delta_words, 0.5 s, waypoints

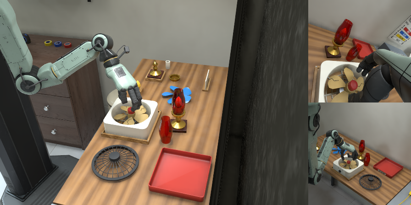R -129 778 1043, 3 100 -4, 58 -6 -81, 63, tips 19 15 149, 31 97 150, 8 97 150, -13 48 79. Base. Camera 897, -2 60 80, 100 4 0

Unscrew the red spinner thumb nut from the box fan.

R right 1 down 26 near 1 close 35t500518500i500481500m500480500r500500500 B500500500
